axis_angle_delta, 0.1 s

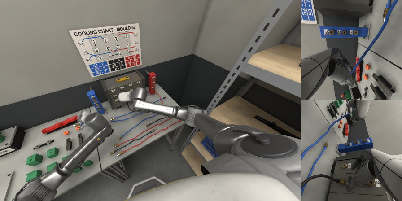R 721 -2 134, 64 0 -77, 18 97 15, 11, tips 16 31 122, 18 71 124, 6 47 80, -11 44 71. L 588 294 134, 2 78 -62, -100 2 0, 0, tips 18 -40 122, 19 -62 124, 7 -48 70, -11 -45 62. Base. Camera 133 -25 712, 65 -22 -73, -32 -95 0

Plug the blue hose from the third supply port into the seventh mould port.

right position: -0.8 0.8 -0.2; rotation: -0.19 0.01 -0.98 9.1; thumb: 0.0 0.0 0.0; index: 0.0 -0.1 -0.1; middle: 0.0 0.0 0.0; ring: 0.0 0.0 0.0
left position: -0.1 2.0 1.5; rotation: 0.57 0.15 -0.81 1.8; thumb: 0.0 -0.4 -0.1; index: 0.1 0.5 -0.2; middle: 0.0 0.0 0.0; ring: 0.0 0.0 0.1
base: 0.0 0.0 0.0
